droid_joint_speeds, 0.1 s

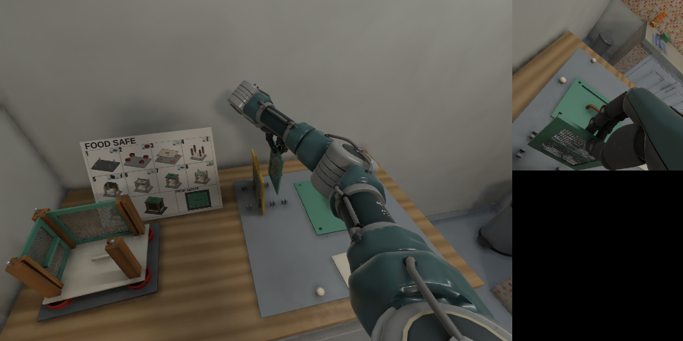R joints 68 40 -55 54 29 -112 110, 616 -451 238, 0 0 -100, -36 -93 0, 0, tips 15 39 124, 24 54 126, 6 55 125, -10 42 56, -22 41 51. Torso joints 849. Base. Head -33 42. Camera 125 -51 726, 62 -40 -68, -54 -84 0

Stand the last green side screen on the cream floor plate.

[0.00, 0.20, 0.04, 0.33, 0.04, -0.09, -0.15, 1.00, 0.000, 0.000, 0.000, 0.000, 0.000, 0.000, 0.000, 0.000, 0.000, 0.000, 0.000, 0.000, 0.000, 0.000, 0.000, 0.000, 0.000, 0.000, 0.00, 0.00, 0.00]
